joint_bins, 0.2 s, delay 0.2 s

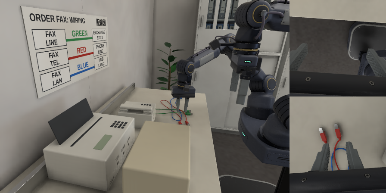R joints -31 56 9 67 -24 71 -60, 502 89 92, 0 0 -100, 96 29 0, 30. L joints 12 -5 -4 85 -20 94 -19, 325 412 306, 0 0 -100, 0 -100 0, 110. Torso joints 418. Base. Camera 459 1021 492, 24 -91 -34, -97 -26 2

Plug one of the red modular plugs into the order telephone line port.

129 132 128 131 126 121 125 69 128 128 128 128 128 128 128 255 128 128 128 128
